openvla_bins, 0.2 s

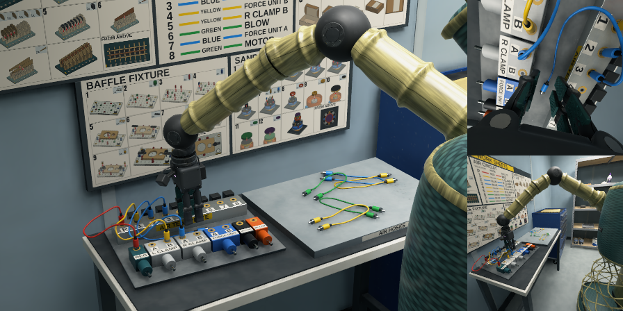R -112 150 1753, 7 90 42, -41 -36 84, 31. Base. Camera 931, -2 -91 -41

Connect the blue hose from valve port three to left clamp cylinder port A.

132 128 129 129 128 127 70 128 128 128
